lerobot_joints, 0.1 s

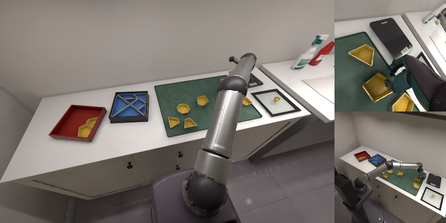R joints 35 66 -22 33 9 58 24, 601 -502 51, -8 17 -98, 38 -91 -19, 14, tips 15 32 124, 24 62 125, 6 61 125, -10 40 66, -21 39 59. Torso joints 671. Base. Camera 17 134 652, 62 -15 -77, -23 -97 0
{"j1.pos": 35.4, "j2.pos": 66.5, "j3.pos": -21.6, "j4.pos": 33.4, "j5.pos": 9.5, "j6.pos": 57.8, "j7.pos": 23.8, "grip.pos": 15, "thumb_x.pos": 14.8, "thumb_y.pos": 32.2, "thumb_z.pos": 123.7, "index_x.pos": 23.7, "index_y.pos": 61.6, "index_z.pos": 125.1, "middle_x.pos": 6.5, "middle_y.pos": 61.2, "middle_z.pos": 124.9, "ring_x.pos": -9.7, "ring_y.pos": 40.0, "ring_z.pos": 65.9, "little_x.pos": -20.9, "little_y.pos": 39.5, "little_z.pos": 59.1, "t1.pos": 670.9, "forward.pos": 0.0, "left.pos": 0.0, "turn_left.pos": 0.0}

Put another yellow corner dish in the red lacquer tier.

{"j1.pos": 34.9, "j2.pos": 67.0, "j3.pos": -21.6, "j4.pos": 35.9, "j5.pos": 9.5, "j6.pos": 55.0, "j7.pos": 24.1, "grip.pos": 15, "thumb_x.pos": 14.9, "thumb_y.pos": 32.2, "thumb_z.pos": 123.8, "index_x.pos": 23.7, "index_y.pos": 61.7, "index_z.pos": 125.1, "middle_x.pos": 6.5, "middle_y.pos": 61.1, "middle_z.pos": 124.9, "ring_x.pos": -9.8, "ring_y.pos": 40.4, "ring_z.pos": 65.4, "little_x.pos": -20.7, "little_y.pos": 39.5, "little_z.pos": 59.2, "t1.pos": 670.9, "forward.pos": 0.0, "left.pos": -0.2, "turn_left.pos": 0.0}
